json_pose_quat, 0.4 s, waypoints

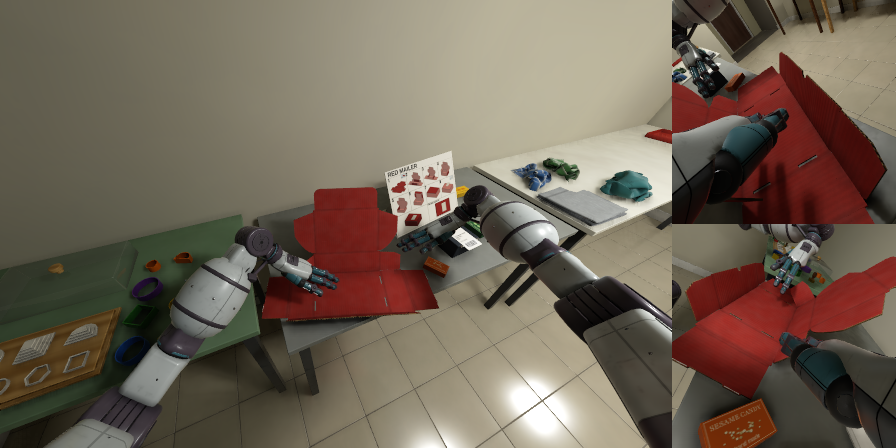R 745 -383 839, -7 1 -100, -3 100 1, 35, tips 72 128 92, 37 177 120, 6 189 126. L 582 128 829, 0 7 -100, -10 99 7, 35, tips 72 -128 91, 38 -178 119, 6 -190 126. Base. Head 0 42. Camera 158 0 1515, 74 0 -67, 0 -100 0
{"right": {"position": [0.745, -0.383, 0.839], "rotation": [0.033, 0.014, -0.999, -0.005], "gripper": 0.035, "thumb": [0.072, 0.128, 0.092], "index": [0.037, 0.177, 0.120], "middle": [0.006, 0.189, 0.126]}, "left": {"position": [0.582, 0.128, 0.829], "rotation": [0.001, 0.049, -0.998, -0.037], "gripper": 0.035, "thumb": [0.072, -0.128, 0.091], "index": [0.038, -0.178, 0.119], "middle": [0.006, -0.190, 0.126]}, "base": [0.000, 0.000, 0.000], "head": [-0.002, 0.735]}

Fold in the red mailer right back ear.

{"right": {"position": [0.775, -0.391, 0.814], "rotation": [0.033, 0.066, -0.997, 0.003], "gripper": 0.034, "index": [0.038, 0.178, 0.119]}, "left": {"position": [0.585, 0.095, 0.805], "rotation": [-0.001, 0.048, -0.998, -0.035], "thumb": [0.072, -0.128, 0.092], "index": [0.037, -0.178, 0.119], "middle": [0.006, -0.189, 0.126]}}
